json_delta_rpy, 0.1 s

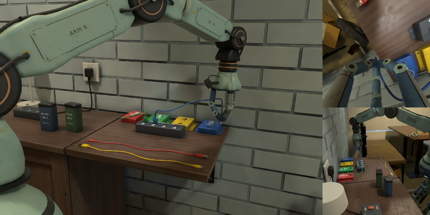R 492 -409 892, -5 2 -100, 92 40 -4, 0, tips 0 -8 146, 6 7 146, -6 4 145. Base. Camera -418 -411 1159, 94 22 -26, 23 -97 1

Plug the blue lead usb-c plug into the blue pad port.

{"arm": {"position": {"x": 6.6, "y": 2.6, "z": 0.7}, "rotation": {"roll": -0.3, "pitch": -0.8, "yaw": -3.6}}}
